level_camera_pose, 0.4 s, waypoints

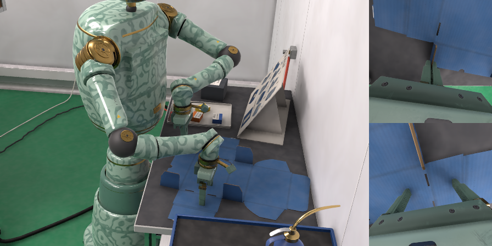R 106 1048 1300, -1 100 0, -28 0 -96, 104. L 29 1000 1568, 8 100 -5, -28 -2 -96, 2. Base. Camera 1912, 1 51 86, 100 -3 0
R526762575499600500472500404104 L507750642508600495472498404002 B500500500

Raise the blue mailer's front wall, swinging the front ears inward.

R526764575499600501472501404105 L515747640469595508473499404005
